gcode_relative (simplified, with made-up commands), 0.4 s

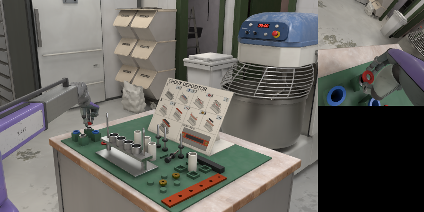R 720 564 983, 0 0 -100, 83 56 0, 27, tips 15 27 121, 24 69 122, 6 69 123, -8 28 67, -17 30 58. Base. Camera -67 -809 1550, 65 70 -30, 74 -68 0

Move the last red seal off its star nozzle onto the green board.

G91 G1 X-0.6 Y-0.5 Z2.0 A0.0 B0.0 C0.0 S12.0
M100 (thumb) -0.6 -1.2 0.5
M100 (middle) 0.0 -1.1 0.3
M100 (ring) 0.1 -0.1 -1.4
M100 (little) 0.5 1.2 -1.0
